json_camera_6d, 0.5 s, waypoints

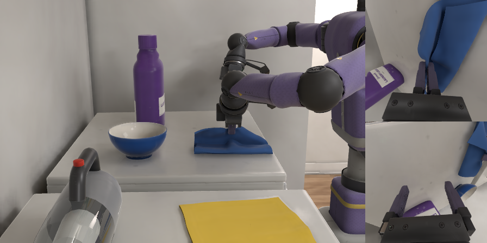R 149 -78 1327, -15 97 -19, 3 -19 -98, 68. L 128 17 1111, 5 57 82, -3 82 -57, 4. Camera 381, -2 -96 -27
{"right": {"position": [0.149, -0.078, 1.327], "rotation": [0.988, 0.154, 0.004, 0.034, -0.190, -0.981], "gripper": 0.068}, "left": {"position": [0.128, 0.017, 1.111], "rotation": [0.999, -0.004, -0.054, -0.027, 0.821, -0.570], "gripper": 0.004}}

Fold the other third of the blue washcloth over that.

{"right": {"position": [0.149, -0.078, 1.327], "rotation": [0.988, 0.154, 0.004, 0.033, -0.189, -0.981], "gripper": 0.068}, "left": {"position": [0.126, 0.049, 1.087], "rotation": [0.999, -0.002, -0.054, -0.015, 0.947, -0.322], "gripper": 0.000}}
